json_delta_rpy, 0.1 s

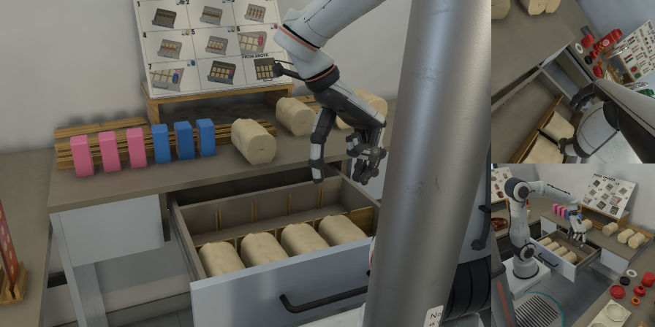R 415 -98 182, -24 18 -95, 1 -98 -19, 81, tips 22 15 177, 34 117 178, 9 118 178, -14 57 93, -30 55 84. Base. Camera -231 335 583, 85 -30 -44, -34 -94 -1

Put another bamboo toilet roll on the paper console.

{"arm": {"position": {"x": -5.4, "y": -0.6, "z": -10.5}, "rotation": {"roll": 0.2, "pitch": 0.3, "yaw": 0.0}}}
